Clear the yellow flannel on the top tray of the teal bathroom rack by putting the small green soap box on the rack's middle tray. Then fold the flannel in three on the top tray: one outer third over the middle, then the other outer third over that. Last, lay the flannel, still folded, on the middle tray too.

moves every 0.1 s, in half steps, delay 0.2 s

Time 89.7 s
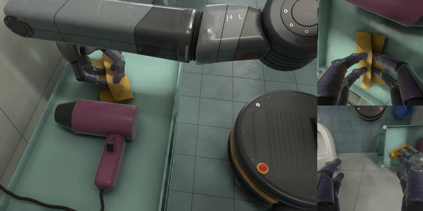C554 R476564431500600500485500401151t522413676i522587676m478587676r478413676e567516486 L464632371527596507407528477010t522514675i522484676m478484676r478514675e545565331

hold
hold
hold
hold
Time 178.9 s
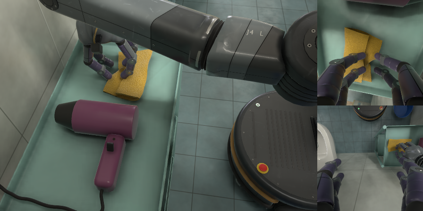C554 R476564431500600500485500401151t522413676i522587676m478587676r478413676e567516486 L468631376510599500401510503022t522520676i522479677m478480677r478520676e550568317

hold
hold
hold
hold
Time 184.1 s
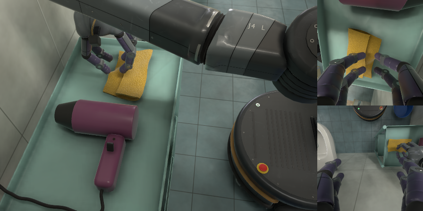C554 R476564431500600500485500401151t522413676i522587676m478587676r478413676e567516486 L468626376510599500401510503022t522520676i522479677m478480677r478520676e549566317

hold
hold
hold
hold
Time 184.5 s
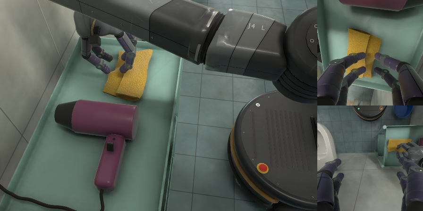C554 R476564431500600500485500401151t522413676i522587676m478587676r478413676e567516486 L468626376510600500401510503022t522520676i522479677m478480677r478520676e549566317

hold
hold
hold
hold
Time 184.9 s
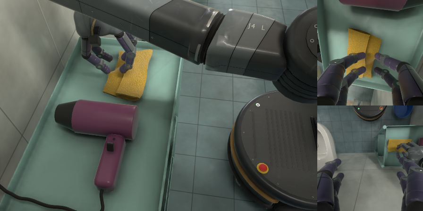C554 R476564431500600500485500401151t522413676i522587676m478587676r478413676e567516486 L468626376510600500401510503022t522520676i522479677m478480677r478520676e549566317

hold
hold
hold
hold
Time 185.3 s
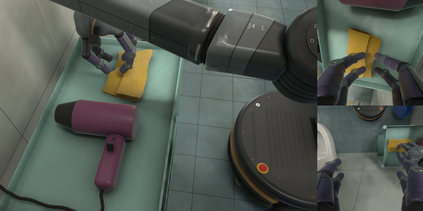C554 R476564431500600500485500401151t522413676i522587676m478587676r478413676e567516486 L468626376510599500401510503022t522520676i522479677m478480677r478520676e549566317

hold
hold
hold
hold
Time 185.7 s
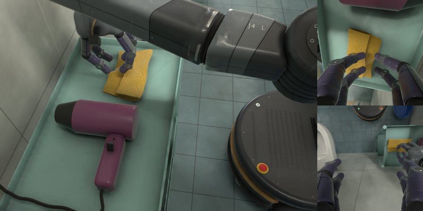C554 R476564431500600500485500401151t522413676i522587676m478587676r478413676e567516486 L468626376510600500401510503022t522520676i522479677m478480677r478520676e549566317

hold
hold
hold
hold
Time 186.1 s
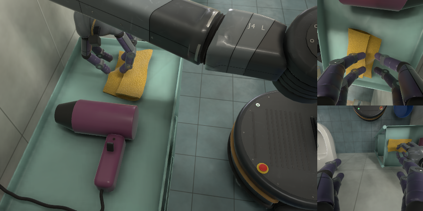C554 R476564431500600500485500401151t522413676i522587676m478587676r478413676e567516486 L468626376510600500401510503022t522520676i522479677m478480677r478520676e549566317

hold
hold
hold
hold
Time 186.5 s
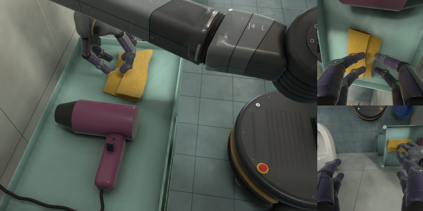C554 R476564431500600500485500401151t522413676i522587676m478587676r478413676e567516486 L468626376510599500401510503022t522520676i522479677m478480677r478520676e549566317

hold
hold
hold
Li500501500
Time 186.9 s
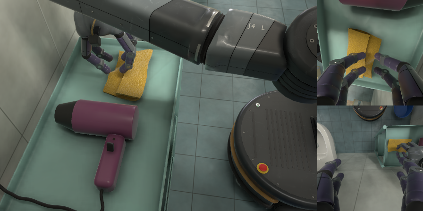C554 R476564431500600500485500401151t522413676i522587676m478587676r478413676e567516486 L468626376510599500401510503022t522520676i522479677m478480677r478520676e549566317

L494500506500498496500t500505500i500496500m500496500r500504500
L486500514500494490500t500503500i500497500m500497500r500503500
L484504518500492486500t500509500i500491500m500491500r500509500
L484510518500490484500r500507500
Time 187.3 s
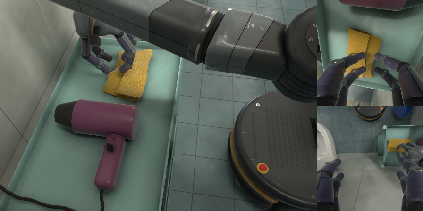C554 R476564431500600500485500401151t522413676i522587676m478587676r478413676e567516486 L468626377511599500401511503023t522521676i522479677m478479677r478521676e549566318

L490518514500492486500
L496520510500494492500
L504518504
L506512500i500500499m500500499
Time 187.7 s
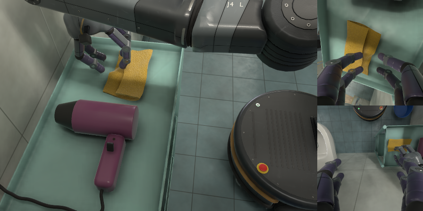C554 R475564431500600500485500401151t522413676i522587676m478587676r478413676e567516486 L465629381523597501403523497039t522529676i522471677m478471677r478529676e545564331

L508506500500500500500
L510502500
L510500500
L510500500
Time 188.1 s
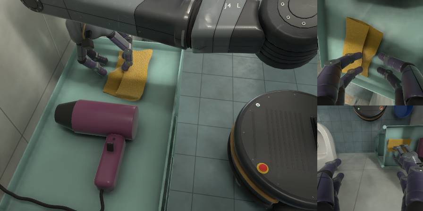C554 R476564431500600500485500401151t522413676i522587676m478587676r478413676e567516486 L466631381524597501403524495040t522530676i522471676m478471676r478530676e545565332

L512498502498498500500
L512498504498496500500
L510498504496494498500
L510498504492492498500
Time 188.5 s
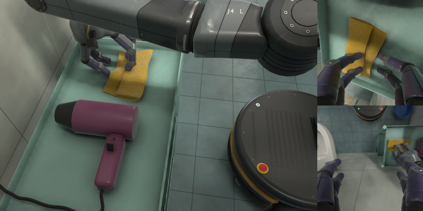C554 R476564431500600500485500401151t522413676i522587676m478587676r478413676e567516486 L469631381524597501403524494040t522530676i522470676m478471676r478530676e546566329

L508498506488488498500
L508498506486486498500
L506496506486486498500
L506496506486488496500
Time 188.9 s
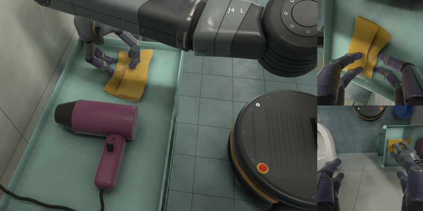C554 R475564431500600500485500401151t522413676i522587676m478587676r478413676e567516486 L471631382525597497404524487040t522530676i522470676m478471676r478530676e546566330

hold
L500498502496498500500
hold
hold
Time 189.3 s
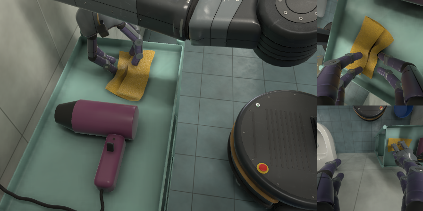C554 R476564431500600500485500401151t522413676i522587676m478587676r478413676e567516486 L472631383527596491406524477040t522530676i522470676m478471676r478530676e545564334

hold
hold
hold
hold
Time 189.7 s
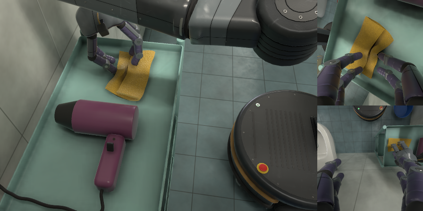C554 R476564431500600500485500401151t522413676i522587676m478587676r478413676e567516486 L472630383527596490406524476040t522530676i522470676m478471676r478530676e545564334

hold
hold
hold
hold
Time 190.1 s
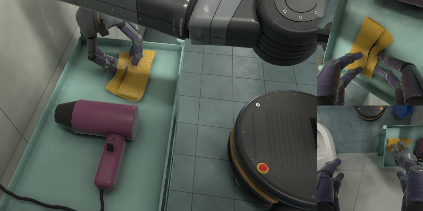C554 R476564431500600500485500401151t522413676i522587676m478587676r478413676e567516486 L472630383527596490406524476040t522530676i522470676m478471676r478530676e545564334

hold
hold
hold
hold
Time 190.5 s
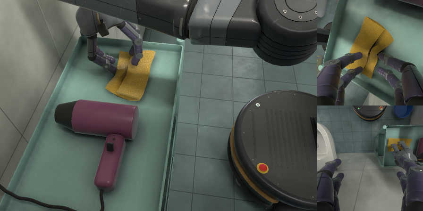C554 R476564431500600500485500401151t522413676i522587676m478587676r478413676e567516486 L472631383527596490406524476040t522530676i522470676m478471676r478530676e545564334

hold
hold
hold
hold
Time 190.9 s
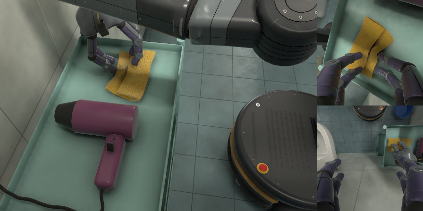C554 R476564431500600500485500401151t522413676i522587676m478587676r478413676e567516486 L472631383527596490406524476040t522530676i522470676m478471676r478530676e545564334

hold
hold
hold
hold
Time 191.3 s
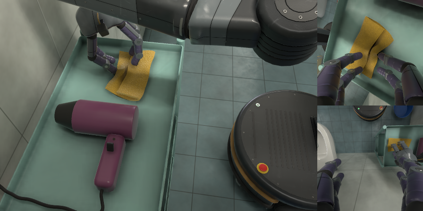C554 R476564431500600500485500401151t522413676i522587676m478587676r478413676e567516486 L472630383527596490406524476040t522530676i522470676m478471676r478530676e545564334

hold
hold
hold
hold
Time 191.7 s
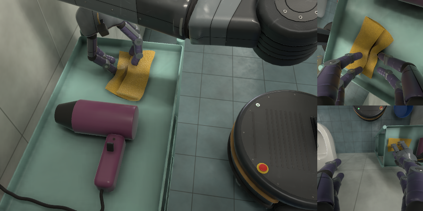C554 R476564431500600500485500401151t522413676i522587676m478587676r478413676e567516486 L472630383527596490406524476040t522530676i522470676m478471676r478530676e545564334

hold
hold
hold
hold
